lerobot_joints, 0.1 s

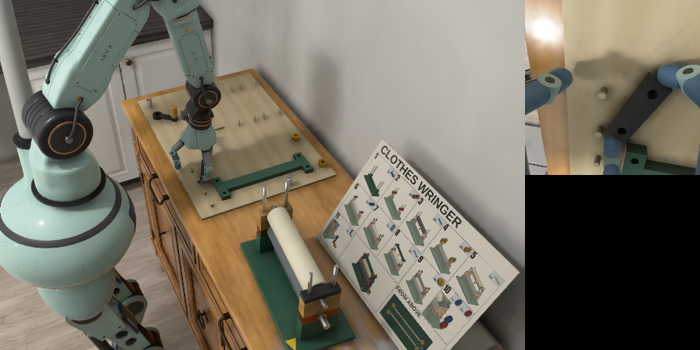R joints -9 32 132 12 19 22, 316 71 27, -13 6 -99, 90 -42 -14, 87, tips 0 -48 146, 46 26 146, -46 26 146. Torso joints 322. Base. Camera -50 -1070 1061, 33 67 -67, 90 -44 1
{"j1.pos": -8.8, "j2.pos": 32.2, "j3.pos": 132.4, "j4.pos": 12.4, "j5.pos": 18.7, "j6.pos": 22.0, "grip.pos": 61, "thumb_x.pos": 0.0, "thumb_y.pos": -48.2, "thumb_z.pos": 146.3, "index_x.pos": 46.2, "index_y.pos": 26.0, "index_z.pos": 146.3, "middle_x.pos": -46.0, "middle_y.pos": 25.6, "middle_z.pos": 146.2, "t1.pos": 321.5, "forward.pos": 0.0, "left.pos": 0.0, "turn_left.pos": 0.0}

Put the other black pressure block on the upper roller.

{"j1.pos": -8.9, "j2.pos": 32.3, "j3.pos": 132.3, "j4.pos": 12.4, "j5.pos": 18.7, "j6.pos": 22.1, "grip.pos": 58, "thumb_x.pos": 0.0, "thumb_y.pos": -45.1, "thumb_z.pos": 146.3, "index_x.pos": 42.9, "index_y.pos": 24.7, "index_z.pos": 146.4, "middle_x.pos": -42.5, "middle_y.pos": 24.5, "middle_z.pos": 146.2, "t1.pos": 321.5, "forward.pos": 0.0, "left.pos": 0.0, "turn_left.pos": 0.0}
